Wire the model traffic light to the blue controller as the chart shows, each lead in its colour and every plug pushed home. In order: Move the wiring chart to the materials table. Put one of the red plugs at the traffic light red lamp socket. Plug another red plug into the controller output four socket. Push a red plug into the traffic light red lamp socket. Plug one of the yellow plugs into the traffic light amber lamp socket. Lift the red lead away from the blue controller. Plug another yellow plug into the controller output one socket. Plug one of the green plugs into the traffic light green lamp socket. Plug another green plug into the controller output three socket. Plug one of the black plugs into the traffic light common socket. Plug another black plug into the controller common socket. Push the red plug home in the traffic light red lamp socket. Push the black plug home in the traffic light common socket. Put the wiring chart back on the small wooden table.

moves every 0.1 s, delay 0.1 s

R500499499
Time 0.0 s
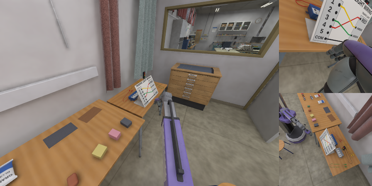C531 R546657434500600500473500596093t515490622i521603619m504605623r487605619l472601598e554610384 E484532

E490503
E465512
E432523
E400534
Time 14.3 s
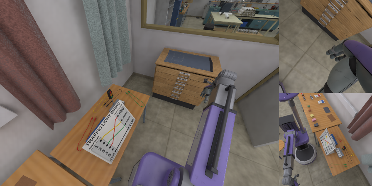C548 R625637368484591461535542583093t515490622i521603619m504605623r487605619l472602598e613585340 E523549

B522500500
B516500500
B510500500
B505500501
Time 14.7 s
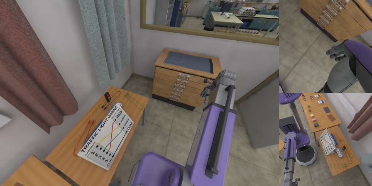C548 R624640366484591461535542584093t515490622i521603619m504605623r487605619l472602598e612588340 E523549

B502499504
B503498511
B506497519
B509496528
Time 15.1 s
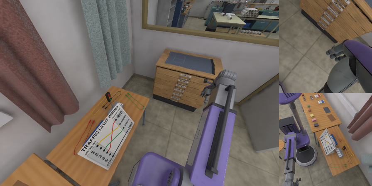C547 R623639367484591461534542584093t515490622i521603619m504605623r487605619l472602598e613588340 E523549

B511495536
B514494545
B516493552
B518492559
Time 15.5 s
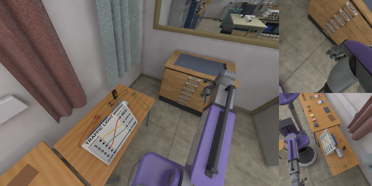C548 R623641366485591461533542584093t515490622i521603619m504605623r487605619l472602598e614589338 E523549

B520491565
B523490571
B524489575
B525489579
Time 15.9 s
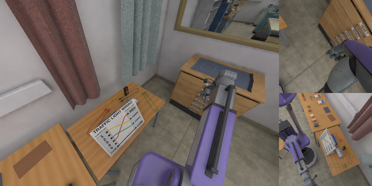C549 R622642365485591461533542584093t515490622i521603619m504605623r487605619l472602598e614590336 E523549

B526489581
B527489585
B527489584
B527489585
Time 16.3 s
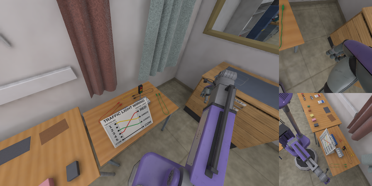C548 R620640364485591461533542584093t515490622i521603619m504605623r487605619l472602598e611588335 E523549

B527489585
B526489582
B526489581
B524490576
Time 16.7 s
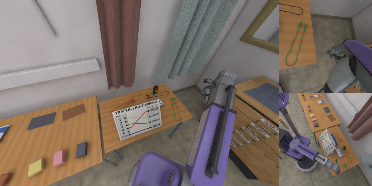C549 R619643363484591461534542584093t515490622i521603619m504605623r487605619l472602598e611592335 E523549

B523490572
B521491567
B519491562
B517492554
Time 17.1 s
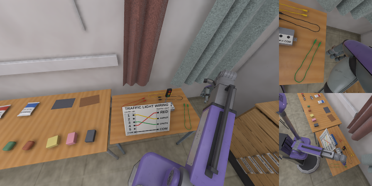C549 R620644364484591461534542584093t515490622i521603619m504605623r487605619l472602598e610593336 E523549

B515493547
B512495539
B509496531
B507497523
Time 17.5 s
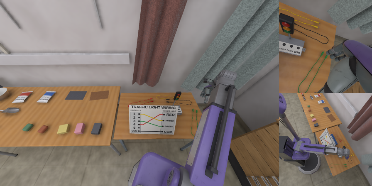C549 R623639365484591461535542584093t515490622i521603619m504605623r487605619l472602598e613588337 E523549

B505498514
hold
hold
hold
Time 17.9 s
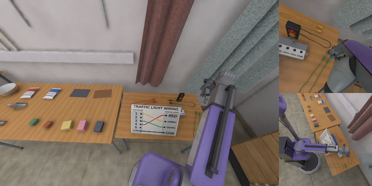C548 R625639363483591461536542583093t515490622i521603619m504605623r487605619l472602598e613588337 E523549

hold
hold
B500500502
B501500510
B501500525
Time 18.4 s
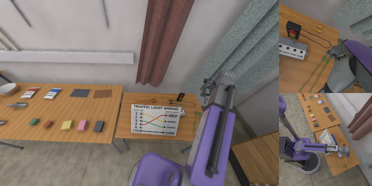C548 R624639364484591461535542583093t515490622i521603619m504605623r487605619l472602598e614588338 E523549

B502501542
B503501556
B503501565
B503502569
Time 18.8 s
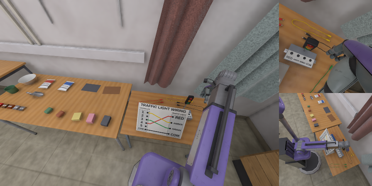C548 R622640366485591461533542584093t515490622i521603619m504605623r487605619l472602598e614589338 E523549

B503502568
B503501562
B503501551
B502501537
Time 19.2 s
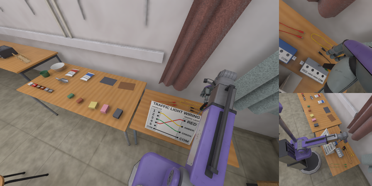C549 R621643362484591461534542584093t515490622i521603619m504605623r487605619l472602598e612592335 E523549

B501500519
hold
hold
hold
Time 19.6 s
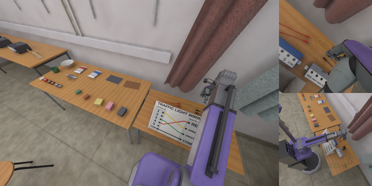C549 R624642359483591461536542583093t515490622i521603619m504605623r487605619l472602598e613591333 E523549

R491502498499500500500i500499500m500499500r500499500
R481506496498501501500t500504500i500496501m500496500r500496500l500497502
R468511494497501502500t500508500i500493502m500492500r500493500l500495503
R459514493496501502500t500511500i500491503m500490500r500490500l500493504
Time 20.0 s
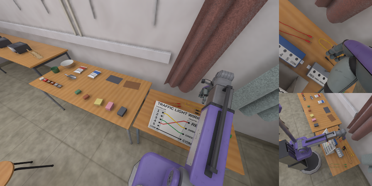C549 R619644358483590460536544582093t515492622i521601620m504603623r488603620l472600599e610592333 E523549

R454516493496501502500t500511500m500489500r500489500l501492504
R452516493495502502500t500511500i500494502m500489500r500489500l501491504
R452516492495502503500t500511500i500494501m500489500r500489500l501491503
R454514492496502503500t500510500i500491501m500489500r500489500l500491503
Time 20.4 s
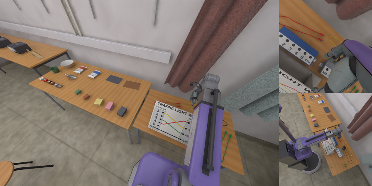C549 R602650356480587455537550579070t515505622i521592622m504590623r488590620l472590604e597597333 E523549

R462512493497501502500t500507500i500490501m500495500r500496500l500497501
R471508495497501502500t500505500i500494500m500496500r500496500l500499501
R484504497t500501500i500496500m500498500l500498501
Rt500499500i500497500
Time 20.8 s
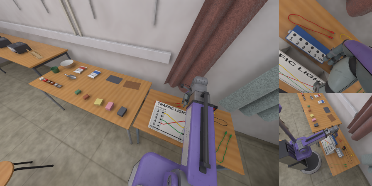C549 R588655353477584451537554576053t515514622i521582623m504582623r488582620l472585606e585601332 E523549

Rt500501500i500498500
Ri500497500m500498500
Rt501511498i500494499m500496499
Rt500499500i499500500m500499500
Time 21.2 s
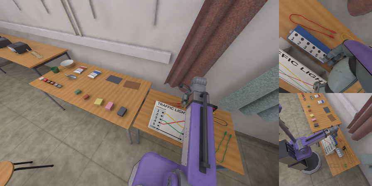C549 R587655353476584451536554576049t515515622i521579623m504580623r488581620l472582606e584602332 E523549

Rt500499500i500502500m500501500
R500499499
hold
Rt500499500
hold
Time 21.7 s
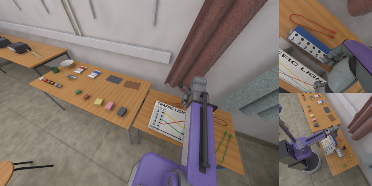C549 R587655353476584451536554576049t515515622i521580623m504580623r488581620l472582606e584602332 E523549

hold
R500501499t500503500i500496500m500497500r500496500l500497501
R499503498t500507500i500493500m500493500r500493500l500493501
R499504497t500510500i500490500m500490500r500490500l500490501
R499504496t500510500i500495500m500495500r500494500l500491501
R500505496t500503500i500495500m500495500r500494500
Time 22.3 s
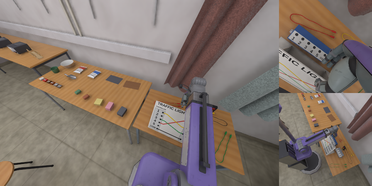C549 R586656353476584451536554576035t515522622i521572623m504572623r488573620l472574607e583602331 E523549

R499505496t500502500i500496500m500496500
R499505496t500502499i500498500m500498500
R499505496t501516495i500492498m500496498
R499505496t500502500i500499500m500499500
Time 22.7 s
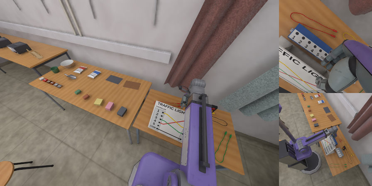C549 R586658352476584451536554576027t515526622i521568623m504568623r488569620l472570608e583604330 E523549

R499504496t500506498i500496499m500497499
R499504496t499493502i500504501m500501501
R499505496i500502501
R499505496
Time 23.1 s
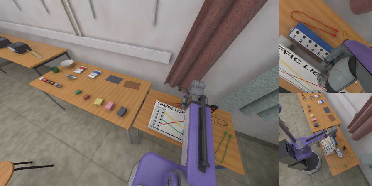C549 R585660351476584451536554576020t515531621i521566623m504566622r488569620l472570608e582606329 E523549

R499505496t500498501
R500505496
R500505496
R499505496
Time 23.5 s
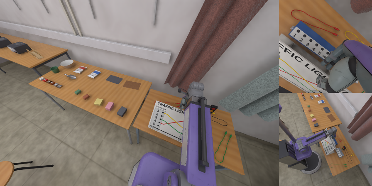C549 R585662349476584451536554576025t515527622i521568623m504567623r488569620l472570608e582608328 E523549

R499504496
R499504497
R499505497
R499505497
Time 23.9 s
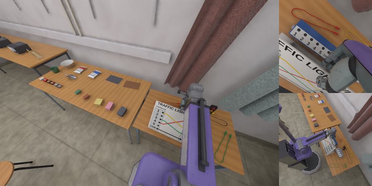C549 R584664348476584451536554576025t515528622i521568623m504567623r488569620l472570608e582609327 E523549

R499505496
R499505496
R499505496
R499505496
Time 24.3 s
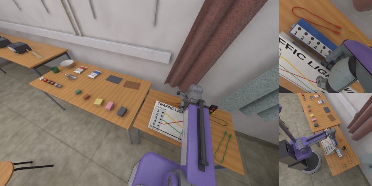C549 R584667347476584451536554576025t515528622i521568623m504567623r488569620l472570608e581611326 E523549

R499505496
R499505496
R499504496
R500503497
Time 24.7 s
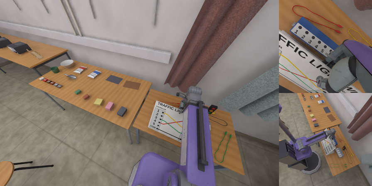C549 R583669346476584451536554576025t515528622i521568623m504567623r488569620l472570608e580613324 E523549

hold
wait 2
Rt500503500i500493499m500497500r500496500l500499500
Rt500505500i500491499m500495500r500494500l500496500
Rr500494500
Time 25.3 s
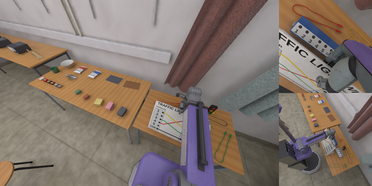C549 R583670346476584451536554576024t515528622i521566623m504567623r488568620l472570608e580614324 E523549

Rt500505500i500495499m500495500r500494500l500496500
Rt500504500i500495499m500495500r500494500l501495500
Rt500504500i500499500m500495500r500494500l501493500
Rt500504500i500501500m500495500r500494500l500493500
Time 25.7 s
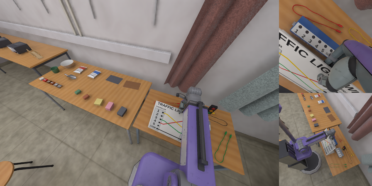C549 R583670346476584451536554576011t515534622i521558622m504561623r488560620l472565608e580614324 E523549

Rt500504500m500495500r500494500l500493499
Rt500504500i500501500m500495500r500499499l500493499
Rt500504500m500495500r500500499
Rt500505500i500501500m500499500l500498500
